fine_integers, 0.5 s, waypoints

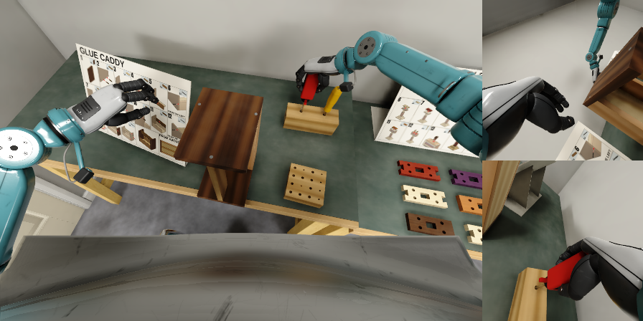R 616 -216 985, 8 1 -100, 66 75 6, 32, tips -3 23 121, 24 66 124, 7 75 126. L 423 207 1125, 63 -42 -65, -32 62 -72, 21, tips 15 -29 124, 21 -64 126, 4 -65 125. Base. Head 0 62. Camera 95 0 1479, 47 0 -88, 0 -100 0
61615,-21598,98543,10853,28696,525,3186,-338,2338,12104,2382,6559,12430,670,7490,12583,42330,20719,112454,-7754,23392,-8946,2072,1524,-2901,12428,2096,-6446,12554,443,-6501,12524,0,0,0,2,10838

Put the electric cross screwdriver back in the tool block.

61554,-21641,97969,10855,28702,468,1726,1385,6799,10311,2039,4081,11267,560,5691,11983,42248,20706,112499,-7787,23303,-9028,2121,1477,-2834,12471,2098,-6439,12556,446,-6481,12517,3,9,1,12,10828
